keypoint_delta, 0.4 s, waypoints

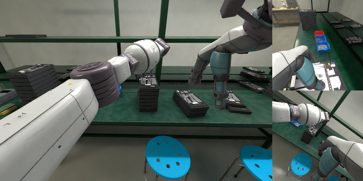R 205 151 294, 0 100 0, 2 0 100, 119, tips 21 -13 152, 30 130 154, 6 130 155. L 61 292 772, 18 87 46, 96 -25 9, 53, tips 21 -8 153, 21 -108 155, 9 -54 93. Camera 506, 0 47 88, 100 0 0

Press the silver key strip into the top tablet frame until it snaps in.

R500500500 L504496500505498500496500499t500500500i500501500m500500500
